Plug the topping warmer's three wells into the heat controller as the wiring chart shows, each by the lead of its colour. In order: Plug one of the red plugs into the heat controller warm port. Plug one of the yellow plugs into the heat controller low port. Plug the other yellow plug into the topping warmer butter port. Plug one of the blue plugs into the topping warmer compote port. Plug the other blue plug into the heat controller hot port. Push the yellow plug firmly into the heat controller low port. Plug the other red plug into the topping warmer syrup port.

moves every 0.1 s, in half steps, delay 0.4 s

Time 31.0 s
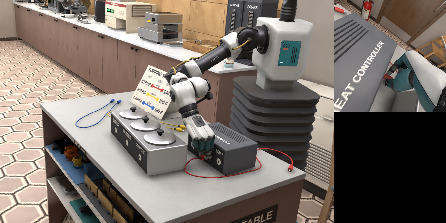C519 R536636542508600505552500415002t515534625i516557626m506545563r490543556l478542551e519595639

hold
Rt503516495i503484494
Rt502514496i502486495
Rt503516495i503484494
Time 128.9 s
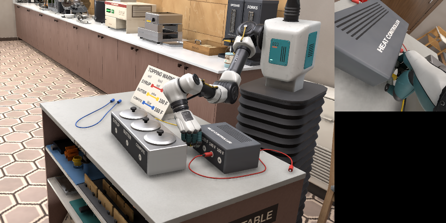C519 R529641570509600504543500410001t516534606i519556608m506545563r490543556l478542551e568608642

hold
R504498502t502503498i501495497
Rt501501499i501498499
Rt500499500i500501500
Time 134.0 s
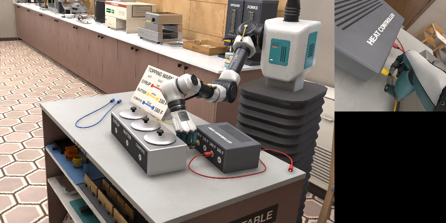C519 R524642569505600502538500408001t516534606i519556609m507543564r490541558l478541552e567607642

Ri500498499r500500504l500499504
Rt501503499i501495498m499500500r500500501l501499503
Rt501500500i500499499m499500501r500500501l500500502
Rt500503499i500497498m500500499r500500499l500501500
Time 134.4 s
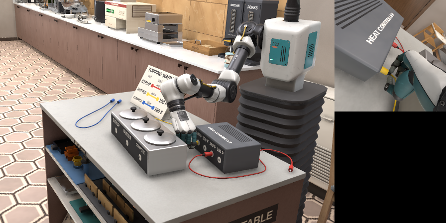C519 R524642569505600502538500408000t517536606i519559609m507543571r490541562l478540555e566607642

Rt501506498i501495498m500500497r500500497l500500497
Rt500503499i500497499l501500497
Rm500500497r500500497
Rt500502499m500500497r500500497l501501498
Rm500500497l500500498
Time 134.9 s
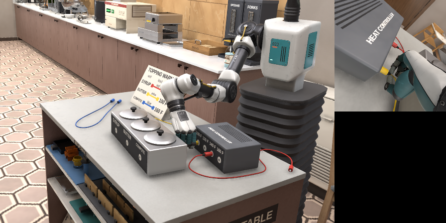C519 R524642569505600502538500408000t518537605i519556607m506543573r490540565l479539559e566607642

Rm500500497r499501498l500501498
Rm500501498r499501498
Rl500501499
Rr500501499
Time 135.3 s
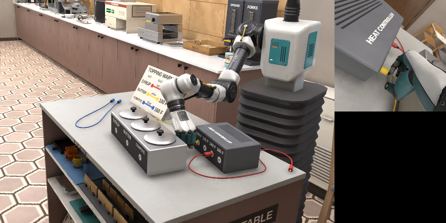C519 R524642569505600502538500408000t518538605i519555607m506543569r491540561l479540555e566607642

R506498503
R527496511
R542496518
R519496508t501503499
R489498493t502504499i501495498m500500499r500501499l500500499
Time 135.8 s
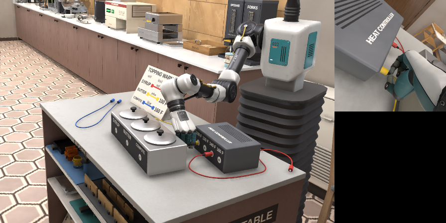C519 R524642569505600502538500408000t517538605i519555607m506544566r490542558l479541553e566607642

R481498490t502505498m500501498r500501498l500501499
Rt501504498m500501498l500501498
R498500498t500503499i500498499
Rt500502500i500499500m500500501l501500500
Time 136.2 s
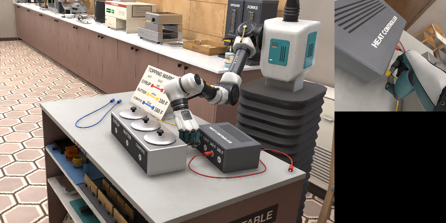C519 R527642570505600502538500407000t517538605i519556607m506544566r490542558l479541553e570610643

Rt500501500m500499502r500499502l501499502
R500494500t499500500i500501501m500500502
R500492500t499495501i499506501m500501503r500499504l500499502
R502486500t499490502i498512501m500501505r500499504l500499505
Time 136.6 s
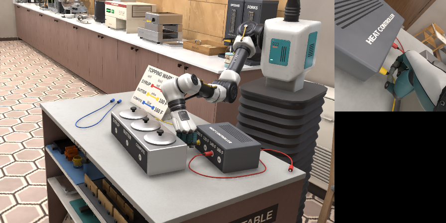C519 R525642569505600502538500408000t518539605i519553606m506545564r490543556l478542551e567607642

R504478502t499487502i498513501m500499507l500500504
R505470508t500491501m500498505r500498504l500500503
R505466512t500496500i500504500m500499504l500500502
R502466520500504500500t500499499r500500502
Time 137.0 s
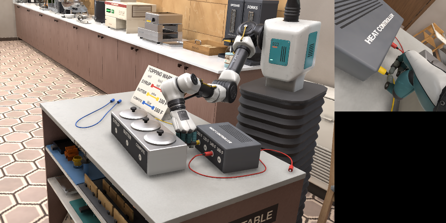C519 R524641569505600502538500408000t518537606i519557607m506545567r490541560l479540554e567607642

R497468530500512500500r500501502l500499502
R489472547500520500500
R480474562500522500500
R477478571500524500500
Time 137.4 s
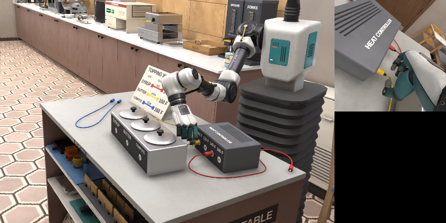C519 R525636571505600502538500407015t517526607i517568608m506544573r490539564l479540558e567607642

R483484570502526500500
R491492565502530502500
R496496561500532504500
R500498560500534504500
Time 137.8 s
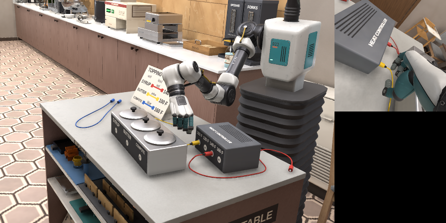C519 R521630581504600501525500403015t517526606i517568608m506544574r490540566l478539560e567612648

R502496560502536504500
R502496560502536504500
R506498560501536506500
R510500559501538506500
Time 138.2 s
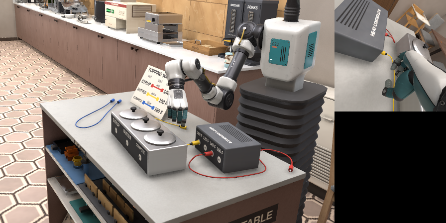C519 R519629594503600500504500400015t517526606i517568608m506544574r490540566l478539560e567620658

R512500557502536504500
R516502555502536504500
R518504554503536506500
R518504542502528504500
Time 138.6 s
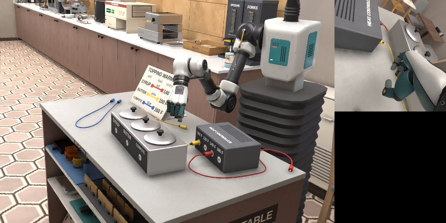C519 R520629607500600500478500402015t517526606i517568608m506544574r490540566l478539560e572626668

R510500523502514502500
hold
hold
R502498498500500500500
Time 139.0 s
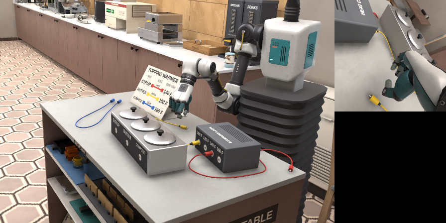C519 R522630618497600501454500411015t517526607i517568608m506544574r490540566l478539560e582631674

hold
R504500504
R506510517500504500500
R509524533498508498500
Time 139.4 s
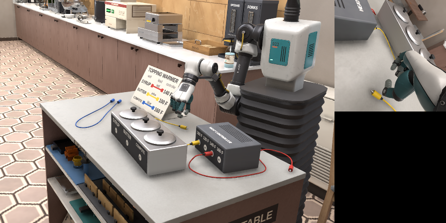C519 R523631620497600502451500413015t517526607i517568608m506544574r490540566l478539560e584632675

R508532539498512496500
R506532538496512496500
R505530530496512496500
R504530524498510496500
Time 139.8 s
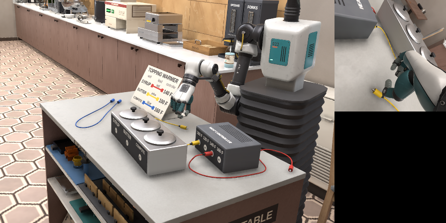C519 R523632622497600502449500414015t517526606i517568608m506544574r490540566l478539560e585633676

R502530518500508498500
R499530512500506498500
R501530506
R500526504
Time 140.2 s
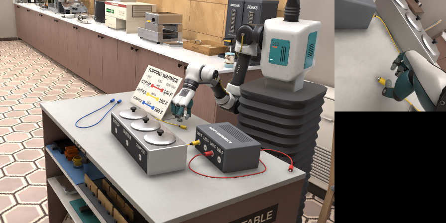C519 R524639629500600499442499419015t517526607i517568608m506544574r490540566l478539560e587635690

R500522502
R500516502
R502512500
R502508498
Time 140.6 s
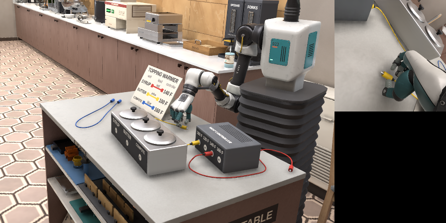C519 R524646631501600499439500421015t517526607i517568608m506544574r490540566l478539560e589635697

hold
hold
Rt500505500i500496500
R504506500
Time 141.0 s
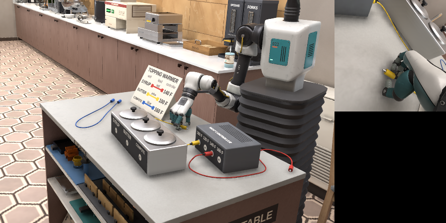C519 R524649632501600499439500421015t517526606i518568607m506544574r490540566l478539560e590635699

Ri500496500
Ri500496501
Ri500496501
Rt501502501i501496501
Rt501503500i501496500
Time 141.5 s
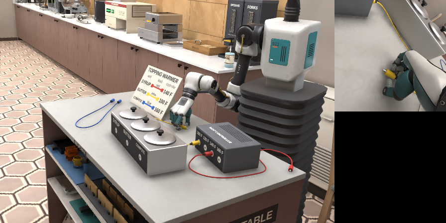C519 R524650631501600498439499421011t517529606i518565607m506544574r490540566l478539560e591636699

Rt500503500i500496500
Rt500503500i500496500
R502504500t501499500i500499500
R502504500t501502499i501498499m500500498r500500498l501500498
